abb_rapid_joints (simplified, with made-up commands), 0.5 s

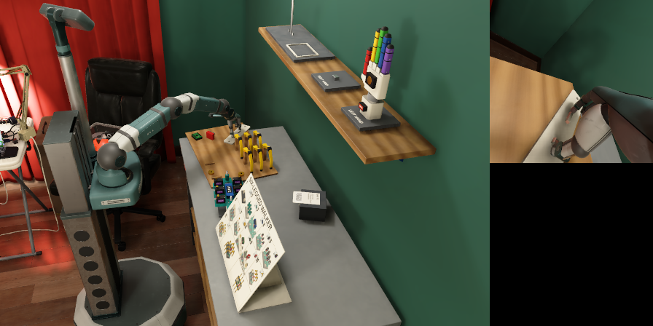R joints -40 70 47 25 -16, 650 511 33, 13 -10 -99, 60 80 0, 45, tips 16 5 124, 15 87 125, 7 43 67. Torso joints 602. Base. Camera 323 -1482 1258, 15 80 -58, 98 -18 0
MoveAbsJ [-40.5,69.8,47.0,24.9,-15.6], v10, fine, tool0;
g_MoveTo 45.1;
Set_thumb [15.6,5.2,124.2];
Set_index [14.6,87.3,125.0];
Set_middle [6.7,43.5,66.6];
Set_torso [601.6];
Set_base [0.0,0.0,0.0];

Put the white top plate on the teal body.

MoveAbsJ [-41.7,67.2,54.3,15.9,-35.2], v80, fine, tool0;
g_MoveTo 30.4;
Set_thumb [15.0,10.1,124.3];
Set_index [15.3,81.8,125.2];
Set_middle [6.7,43.5,66.5];
Set_base [0.2,0.0,0.0];
